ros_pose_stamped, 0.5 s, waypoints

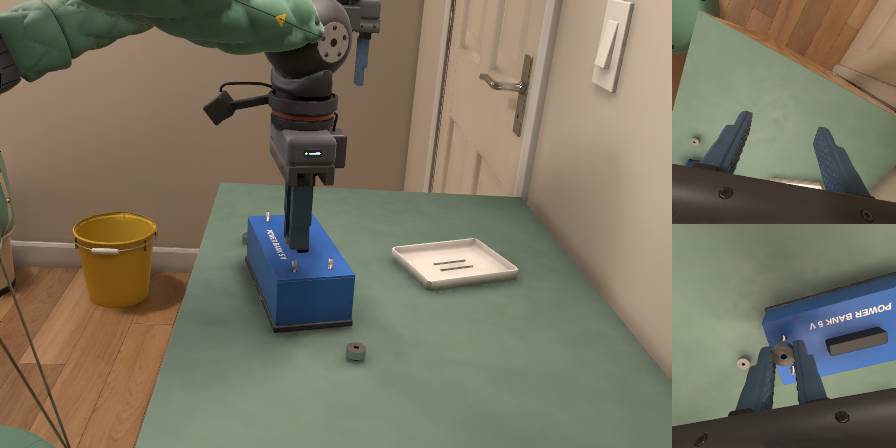R 639 -410 113, 0 0 -100, -15 99 0, 19. L 716 19 203, -1 0 -100, 98 20 -1, 60. Camera 598 -1126 416, 11 92 -38, 99 -9 7
right_pose: {position: {x: 0.6389, y: -0.4103, z: 0.1128}, orientation: {x: 0.078, y: -0.997, z: -0.002, w: 0.000}}
right_gripper: {position: 0.0187}
left_pose: {position: {x: 0.7163, y: 0.0192, z: 0.2027}, orientation: {x: -0.634, y: -0.774, z: 0.001, w: 0.003}}
left_gripper: {position: 0.0602}

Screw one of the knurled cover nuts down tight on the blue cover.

right_pose: {position: {x: 0.6387, y: -0.4111, z: 0.0996}, orientation: {x: 0.077, y: -0.997, z: -0.002, w: 0.001}}
right_gripper: {position: 0.0129}
left_pose: {position: {x: 0.7164, y: 0.0191, z: 0.2027}, orientation: {x: -0.634, y: -0.774, z: 0.001, w: 0.003}}
